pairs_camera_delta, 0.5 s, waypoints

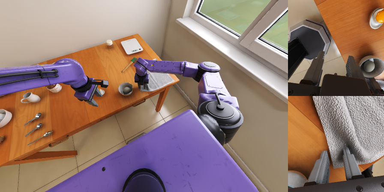R -14 -73 735, 0 48 88, 99 10 -5, 30. L -244 19 499, 0 48 88, 13 -87 48, 47. Camera 1389, 0 -48 -88

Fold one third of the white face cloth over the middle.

R: position x=+0 y=+2 z=+4 rotation rx=+0.1 ry=-0.1 rz=+0.0 grip=-30 | L: position x=+0 y=+0 z=+0 rotation rx=+0.1 ry=+0.0 rz=+0.0
